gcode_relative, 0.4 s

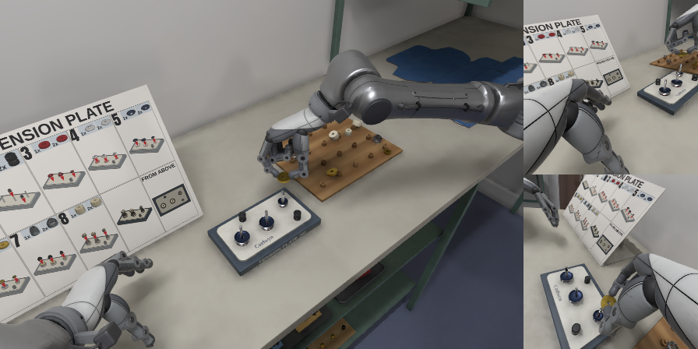R 561 -213 106, -17 24 -96, 85 53 -2, 9, tips 17 34 122, 19 69 124, 7 48 69, -11 45 62. L 532 127 78, -6 -45 -89, -91 40 -14, 104, tips 9 10 133, 25 -112 135, 6 -113 135, -11 -113 131. Base. Camera 189 160 601, 56 -47 -68, -67 -74 -4

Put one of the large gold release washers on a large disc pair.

T1 G91 G1 X-5.3 Y50.9 Z1.9 A0.1 B0.1 C1.5 S0.0
